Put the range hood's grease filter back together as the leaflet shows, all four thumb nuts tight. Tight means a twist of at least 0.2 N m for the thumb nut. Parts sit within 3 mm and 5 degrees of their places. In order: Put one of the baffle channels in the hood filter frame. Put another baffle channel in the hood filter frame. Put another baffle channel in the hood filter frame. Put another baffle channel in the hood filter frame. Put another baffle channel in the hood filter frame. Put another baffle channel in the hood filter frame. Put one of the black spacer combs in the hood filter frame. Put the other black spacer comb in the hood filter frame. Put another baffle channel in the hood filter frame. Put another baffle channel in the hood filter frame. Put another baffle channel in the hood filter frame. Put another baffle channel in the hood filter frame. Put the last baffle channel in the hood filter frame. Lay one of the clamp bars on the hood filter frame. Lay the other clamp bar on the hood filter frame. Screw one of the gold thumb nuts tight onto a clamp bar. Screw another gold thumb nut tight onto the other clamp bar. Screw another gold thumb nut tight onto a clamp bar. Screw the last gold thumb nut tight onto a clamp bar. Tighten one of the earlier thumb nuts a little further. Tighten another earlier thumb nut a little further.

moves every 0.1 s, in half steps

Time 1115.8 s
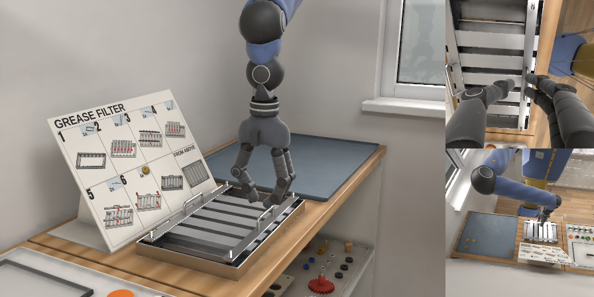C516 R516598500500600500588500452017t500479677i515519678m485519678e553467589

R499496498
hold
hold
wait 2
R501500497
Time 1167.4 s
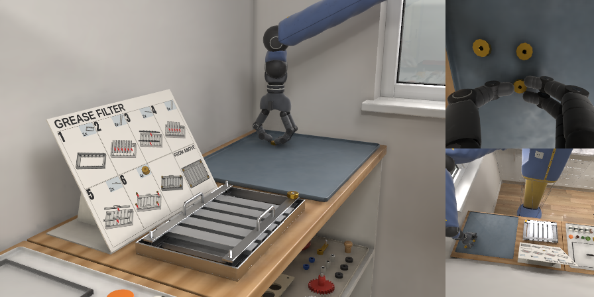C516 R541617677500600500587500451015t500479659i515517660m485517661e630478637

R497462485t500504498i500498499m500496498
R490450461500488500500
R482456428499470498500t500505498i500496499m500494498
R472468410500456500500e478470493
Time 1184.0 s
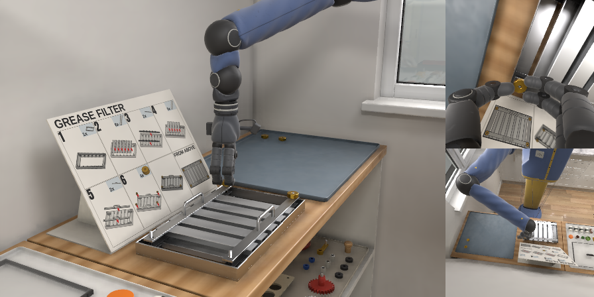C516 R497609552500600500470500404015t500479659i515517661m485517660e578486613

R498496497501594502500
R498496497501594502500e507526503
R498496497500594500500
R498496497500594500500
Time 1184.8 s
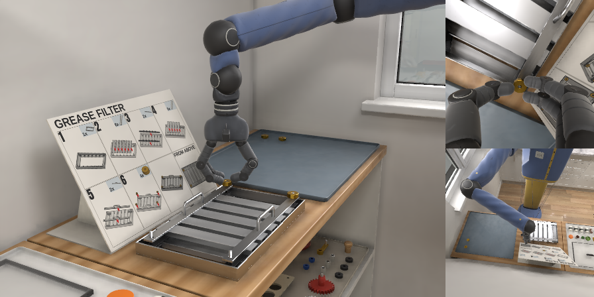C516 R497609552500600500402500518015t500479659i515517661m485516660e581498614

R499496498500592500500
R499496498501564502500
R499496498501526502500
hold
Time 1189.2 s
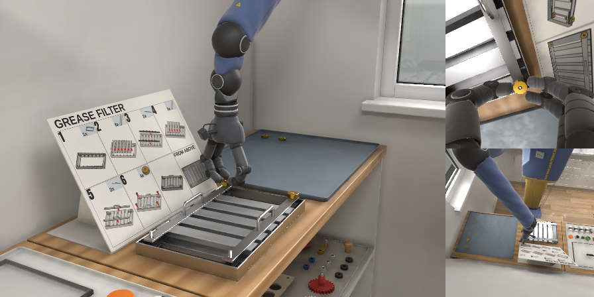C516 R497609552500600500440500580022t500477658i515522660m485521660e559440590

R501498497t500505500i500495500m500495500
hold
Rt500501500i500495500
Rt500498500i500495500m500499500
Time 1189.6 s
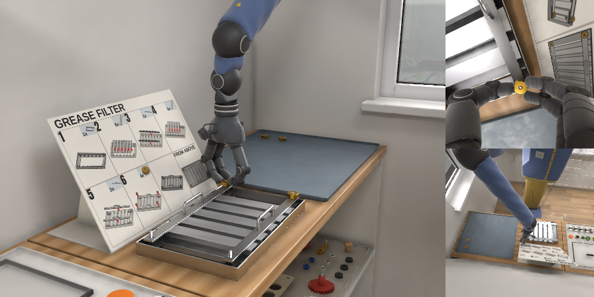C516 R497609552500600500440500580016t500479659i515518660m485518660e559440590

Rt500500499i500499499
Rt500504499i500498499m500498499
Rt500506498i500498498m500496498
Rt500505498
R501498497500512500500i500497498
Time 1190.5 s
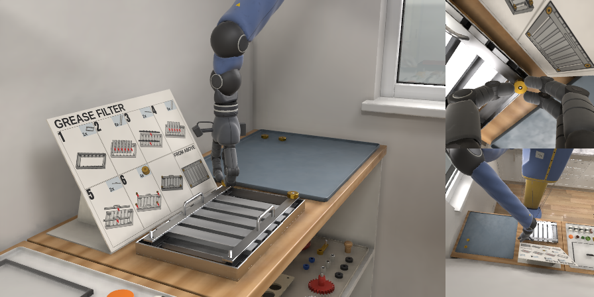C516 R497609552500600500480500598016t500479658i515517660m485518660e563447596

R501498497500600500500t500506497i500494497
R501498497500600500500
R501498497503600501500
R501498497503598501500
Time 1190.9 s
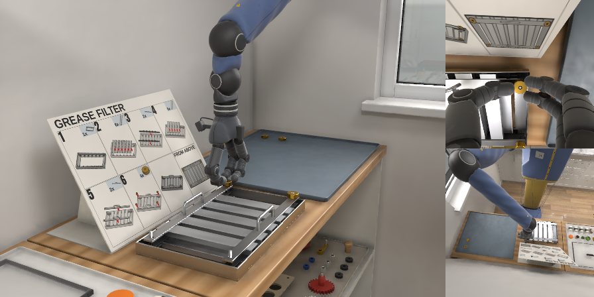C516 R497609552500600500562500579016t500479658i515517660m485518660e567456603

R501496497500600500500e514540520
R501496497500600500500
R501496497500600500500
R501496494500598500500e514538517
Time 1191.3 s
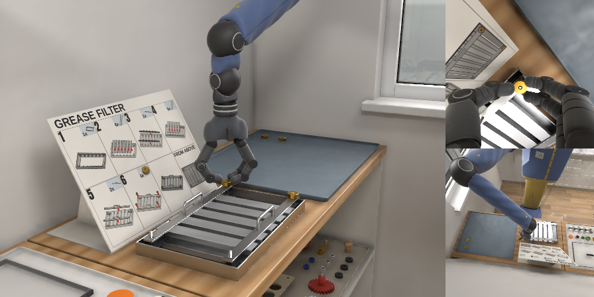C516 R497609552500600500599500514015t500479658i515517660m485518660e571465607

R499496496500598500500
R499496496500598500500
R499496496501598502500e510534510
R499496496501600502500
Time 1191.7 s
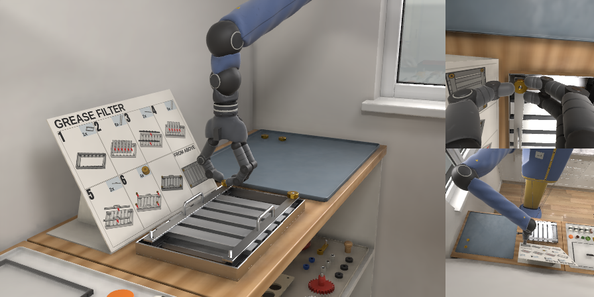C516 R497609552500600500587500450015t500479658i515517660m485518660e573472610

R499496496500598500500
R499496496500598500500
R499496496500594500500e506532505
R499496496500594500500
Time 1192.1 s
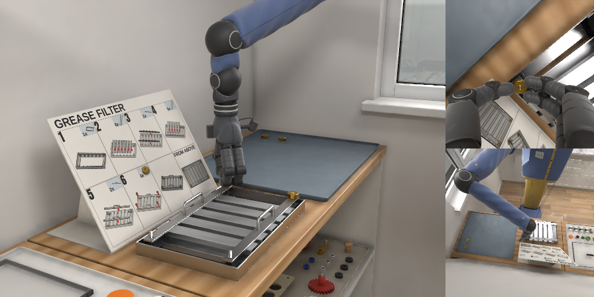C516 R497609552500600500520500402015t500479658i515517660m485518660e576480612

R499496496501594502500
R498496497501596502500e508532504
R498496497500594500500
R498496497498594501500e508524504
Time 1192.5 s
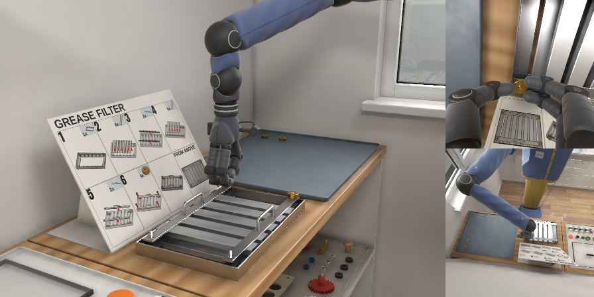C516 R497609552500600500451500413015t500479658i515517660m485518660e577486613

R498496497498596501500
R498496497500596500500
R498496497500594500500
R498496497501594502500e506524501
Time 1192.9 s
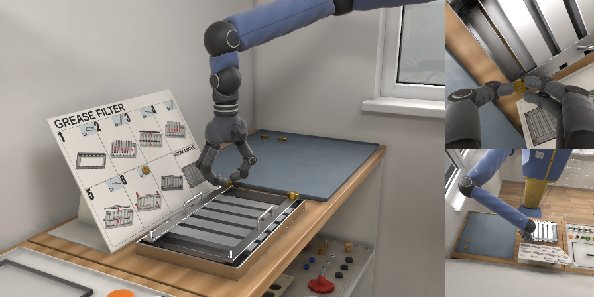C516 R497609552500600500405500468015t500479658i515517660m485517660e579493614

R498496497501594502500
R498496497500594500500
R499496498500594500500
R499496498501588502500e504520499
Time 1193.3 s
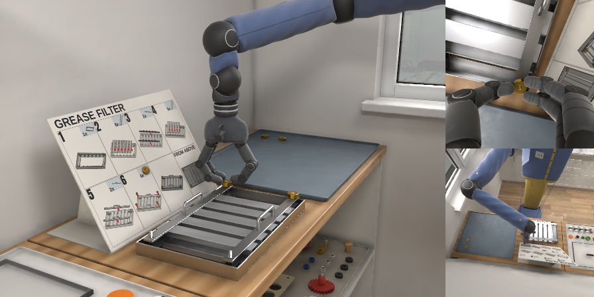C516 R497609552501600500405501531015t500479658i515517660m485517660e581498614

R499496498501554502500
hold
R499496498500502500500
hold
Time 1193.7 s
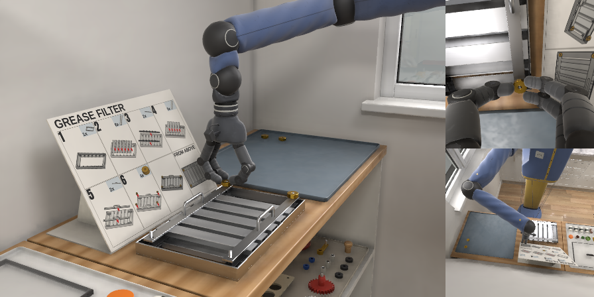C516 R497609552500600500420500561015t500479658i515517660m485517660e581499614

Rt500505498i500496497
Rt500502499i500499499m500499499e497492499
R498498497501494502500t500499500i500501500m500501500e492474498
R498498497500464500500t500498500i500503500m500503500e489462498
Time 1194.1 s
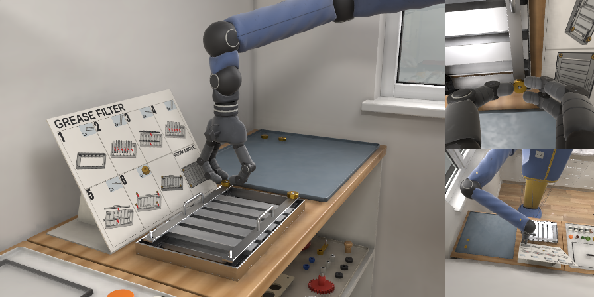C516 R497609552500600500418500557016t500478658i515517660m485517660e580497614

R498498497500430500500t500496500i500504500m500504500
R501498497500414500500t500497500e496470501
R502498499500410500500
R502498499500406500500t500501500i500502500m500502500
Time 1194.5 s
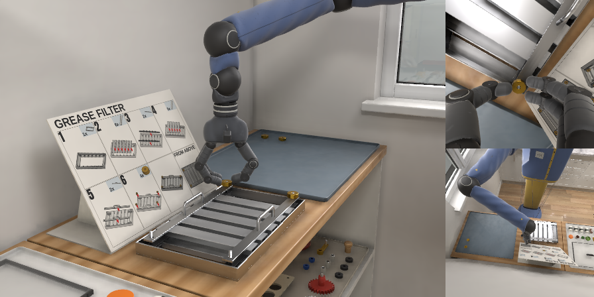C516 R497610552500600500400500503023t500475658i515520660m485521660e578489614

R501496497500406500500m500501500e493472497
R499496496500404500500
R502496496502404499500t500501500
R502498496502404499500
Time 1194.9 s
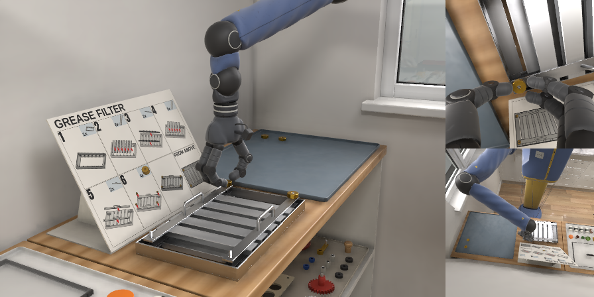C516 R497610552500600500424500435023t500476658i515522660m485522660e576483613

R501498497500406500500e488470494
R501498497500406500500
R501496497500408500500
R501496497500414500500
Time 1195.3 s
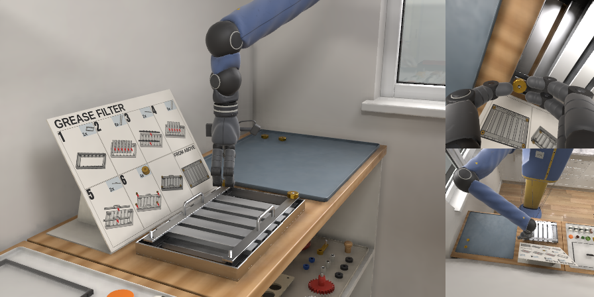C516 R497609552500600500493500400023t500476658i515522660m485522660e575477611

R502498499500416500500e497492495
R501498497500410500500
R501496497502406499500
R499494496502404499500e483466485
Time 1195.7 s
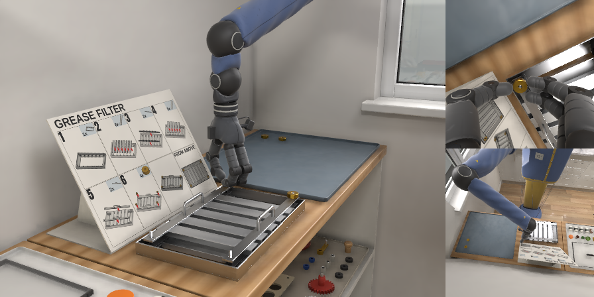C516 R497609552500600500559500419022t500477658i515522660m485522660e573473610

R502498496499402498500
R501498497500400500500
R502500499500402500500e488470486
R499496498500400500500
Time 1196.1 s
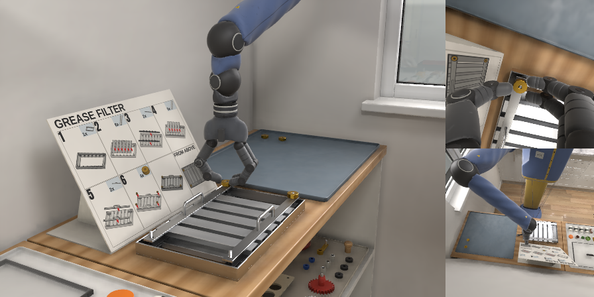C516 R497610552500600500598500483022t500477658i515522660m485522660e570465607

R501496497500402500500
R501496497500402500500e484466480
R502498496500400500500
R502496496500400500500
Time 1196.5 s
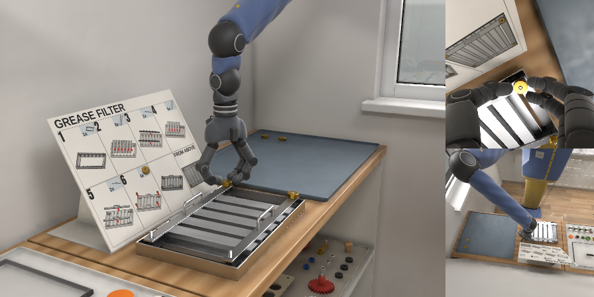C516 R497610552500600500583500555022t500477658i515522660m485522660e567456602

R503498498500400500500e482466474
R501496497500400500500
R501496497500400500500
R501496497500402500500e483466473
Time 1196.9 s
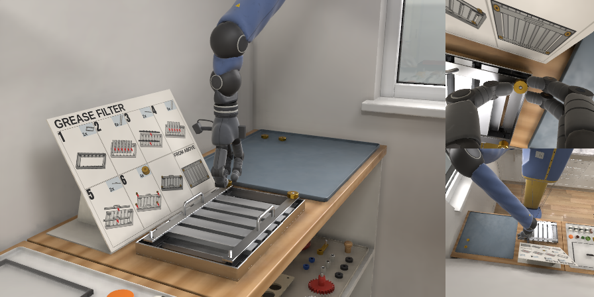C516 R497610552500600500522500598022t500477658i515522660m485522660e563448597

R502498499500402500500
R501498497500400500500
R499496498500402500500e479468463
R501496497499414498500
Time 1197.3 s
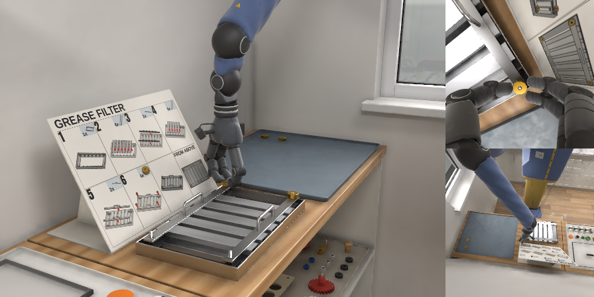C516 R497610552500600500449500586022t500477658i515522660m485522660e559439589

R501496497500452500500
R501498497500486500500
hold
hold
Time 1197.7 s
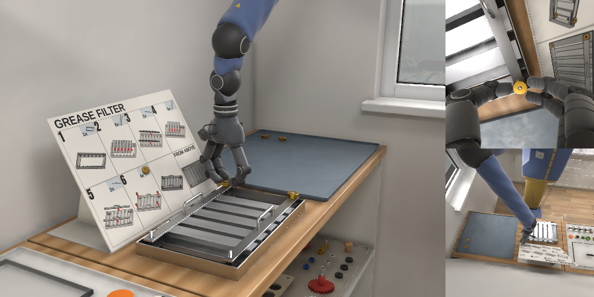C516 R497610552500600500438500578022t500477658i515522660m485522660e557437586

Rt500505500i500495500m500495500
hold
Rt500499500i500495500m500495500
Rt500498500i500495500m500495500
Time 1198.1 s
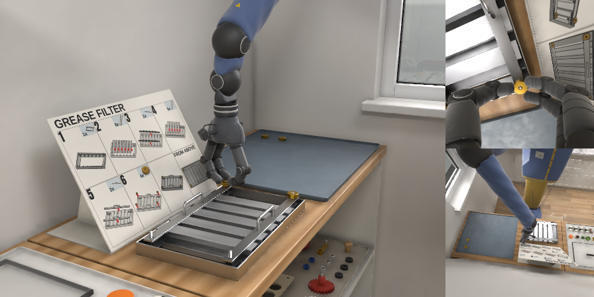C516 R497609552500600500438500579017t500478659i515517660m485518661e557437586

Ri500495500m500500499
Rt500501500i500499500m500499500
R502498496t500504498i500498498m500498498
Rt500507497i500497497m500495498
R502498496500512500500t500507497i500495497m500494497
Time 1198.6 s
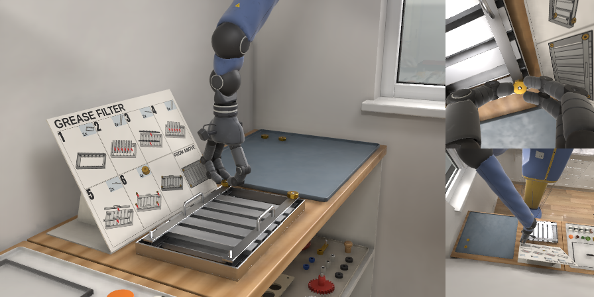C516 R497609552500600500438500579016t500478658i515516660m485517660e557437586

R501498497500550500500t500504499i500496498m500495498
R501498497500584500500t500504498i500495497m500494497
R501498497501598502500t500505498m500493497e524554549
R502498499501602502500t500506497i500494496
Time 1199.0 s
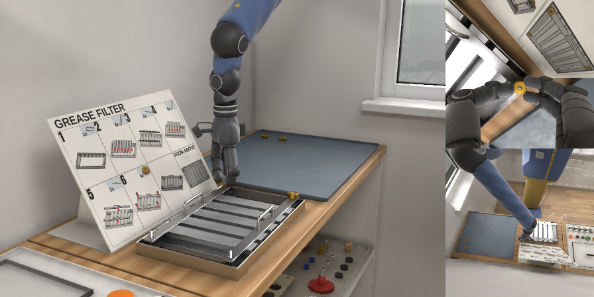C516 R497609552500600500488500599015t500479658i515516660m485518660e561444594

R501498497500600500500
R502498496500600500500i500494497
R502498496501600502500
R502496496501600502500m500493496e517540525
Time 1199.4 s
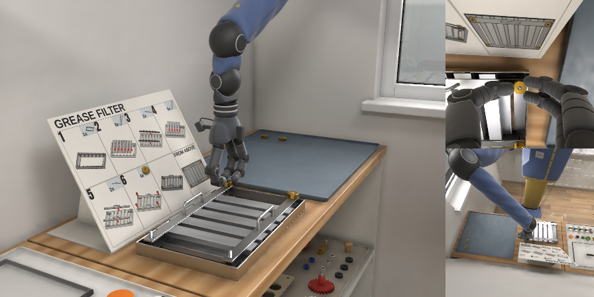C516 R497610552500600500560500580015t500479658i515516660m485517660e566454601

R502496496500600500500
R502496496500600500500
R501498494500600500500e514538520
R501496494500600500500
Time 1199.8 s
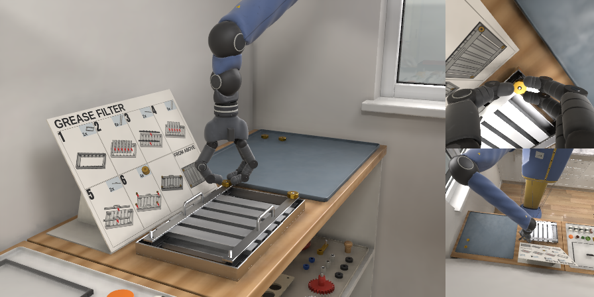C516 R497610552500600500599500516015t500479658i515515660m485517660e570462606

R501496494500600500500
R499496496500600500500
R499496496500598500500e511538512
R499496496500596500500
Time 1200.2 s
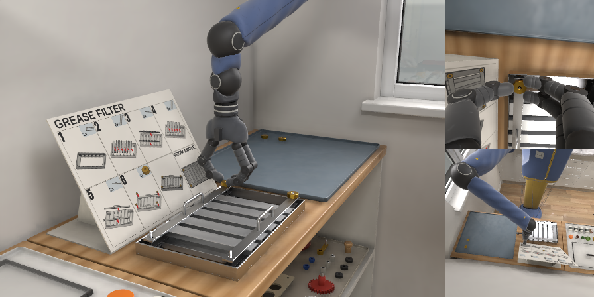C516 R497610552500600500587500451015t500479658i515515660m485517660e573470609

R499496496500594500500
R499496496501596502500
R499496496501596502500
R499496496500596500500
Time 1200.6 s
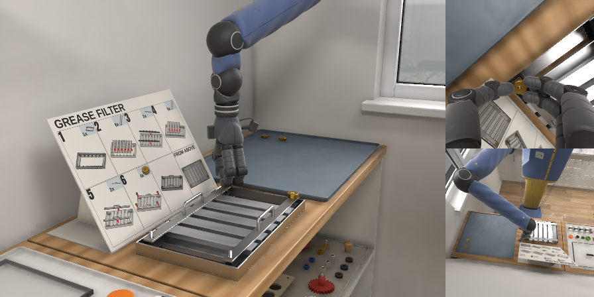C516 R498610552500600500524500403015t500479658i515515660m485517660e575478612

R498496497500596500500e501524502
R498496497500594500500
R498496497500594500500
R498496497500594500500e508526504
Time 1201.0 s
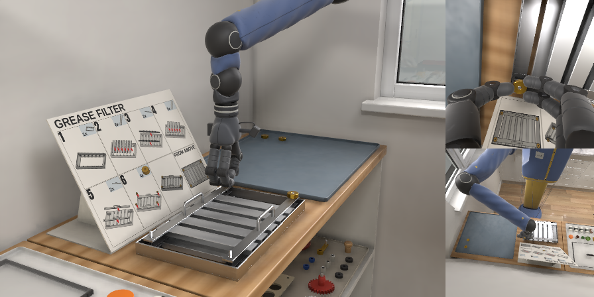C516 R497610552500600500453500412015t500479658i515515660m485517660e577485613

R498496497501596502500
R498496497501596502500
R499496498500594500500
R499496498500594500500e509528503
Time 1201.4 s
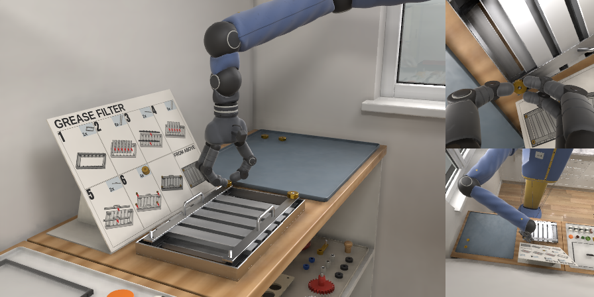C516 R497610552500600500406500466015t500479658i515515660m485517660e578491614

R499496498501594502500
R499496498501596502500e509524503
R499496498498596501500
R499496498500590500500
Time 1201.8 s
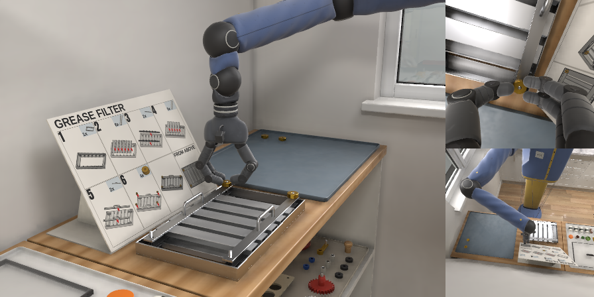C516 R497610552500600500407500537015t500478658i515515660m485517660e580496614

R499496498501558502500e502514499
R499496498501522502500
hold
hold
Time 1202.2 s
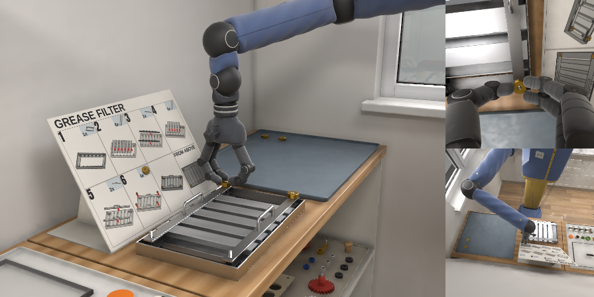C516 R497610552500600500421500561015t500478658i515515660m485517660e580498614

R501494497500498500500t500505498i500496497m500494497e498488501
R501492497t500502499i500498499m500498499e496478501
Rt500499500i500501500m500501500e496474501
R501490497t500498500i500502500m500502500e494476499
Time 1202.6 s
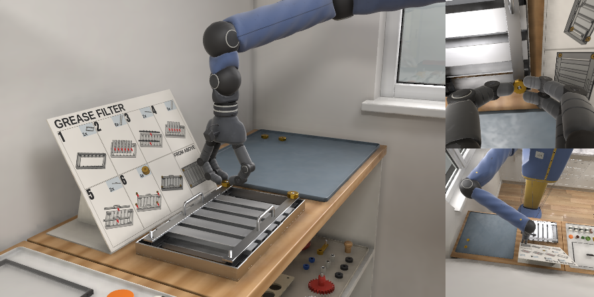C516 R497610552500600500420500561015t500478659i515515660m485517660e579494614

R501490497t500496500i500504500m500504500e494476499
R502488499t500495500i500508500m500506500e494474499
R507474510t500498500e505462507
R511462526500496500500e519456516
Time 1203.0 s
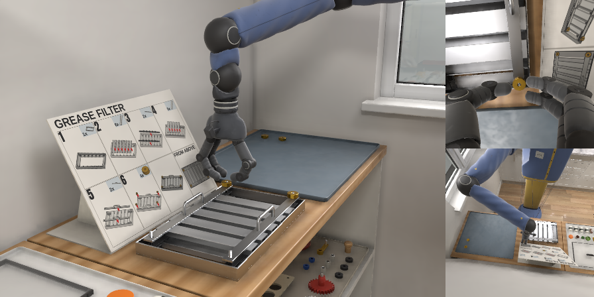C516 R497606553500600500420500560026t500474658i515522660m485522660e579487614

R524468556500482500500t500501500e540468530
R534478581500466500500t500501500e558478542
R538486593499454498500e565478540
R535494590499448498500e558476535
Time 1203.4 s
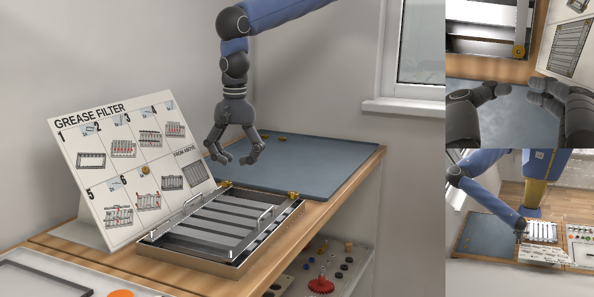C516 R504601570500600500408500540026t500475658i515524660m485523660e591479622

R532498582500446500500
R529496577502446499500
R530498572502446499500
R528496573500446500500e545484520
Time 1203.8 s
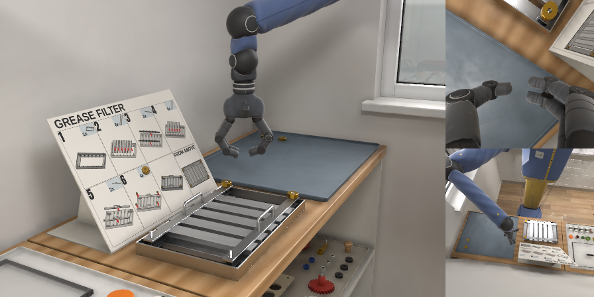C516 R511601588500600500400500500026t500475658i515524660m485523660e602475628

R529496570500448500500e540484516
R527496567500446500500e536486514
R526496562502446499500e534486513
R524496563503446501500e532484512
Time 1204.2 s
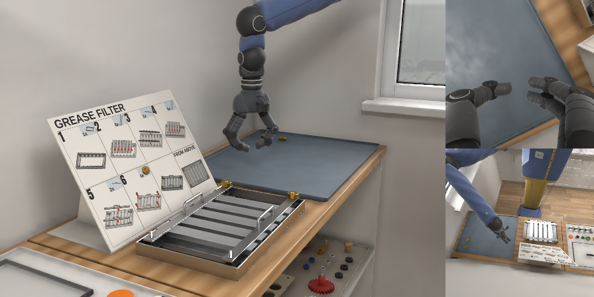C516 R516601601500600499407500464026t500475658i515524660m485523660e611471632

R524498563500448500500e535486512
R526498562500448500500e535500512
R524494563502446499500e535502512
R526496562502446499500e525498507
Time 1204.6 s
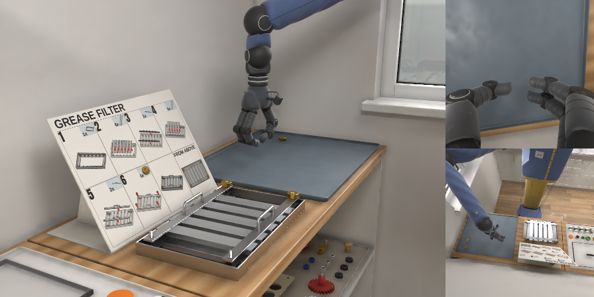C516 R522601618500600500432500426026t500475658i515524660m485523660e619469634

R526498562500446500500e527492508
R523496562501446502500e523488506
R526496562503446501500
R526494562502446499500
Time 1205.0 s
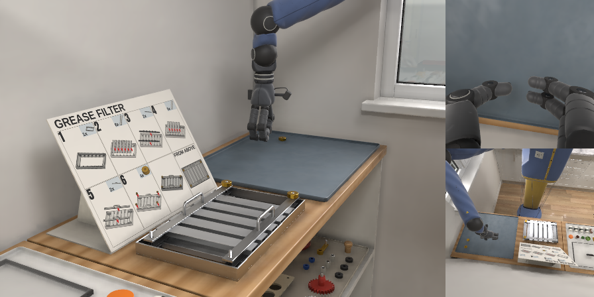C516 R528601632500600500468500405026t500475658i515524660m485523660e625466636

R527496564500448500500
R527498567500448500500
R528496568502446499500e518506505
R526496569503446501500e518510505
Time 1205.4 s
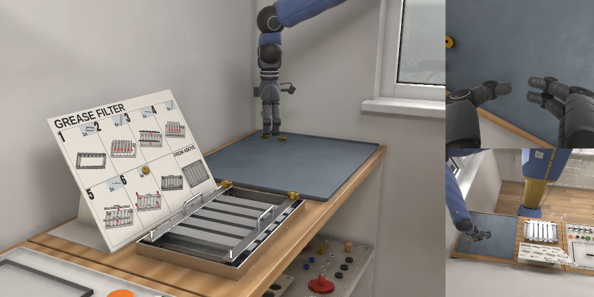C516 R533601648500600500509499400026t500475658i515524660m485523660e630465637

R528498573501446502500e515506504
R531496576500446500500e512508504
R532496582502446499500e513524505
R535498585502448499500e513530505
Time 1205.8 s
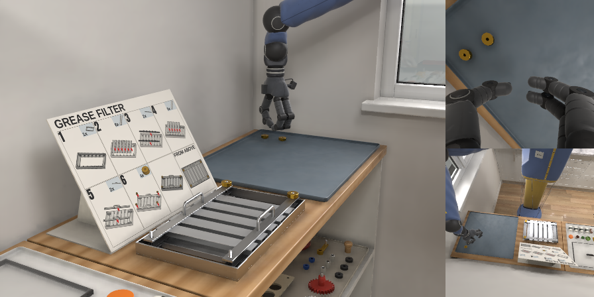C516 R540601665500600499548499412026t500475658i515524660m485523660e635467638

R537498591503454501500e509526503
R534504588503462501500e501528502
R531506576503476501500e496528501
R525510561e483522497
